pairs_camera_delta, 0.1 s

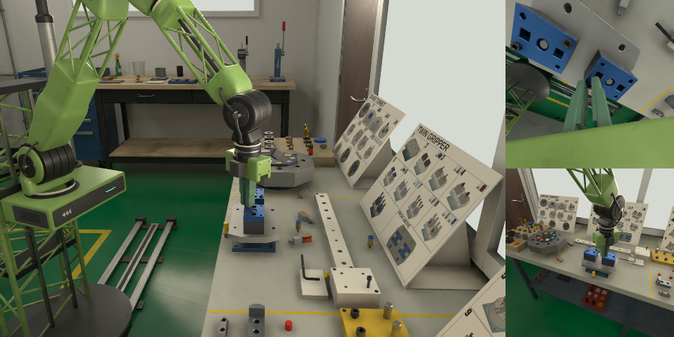R -13 95 964, 0 94 35, 70 26 -67, 8. Camera 535, 0 -94 -35

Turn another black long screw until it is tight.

position x=+1 y=+0 z=+0 rotation rx=+0.0 ry=+19.2 rz=+7.2 grip=-8
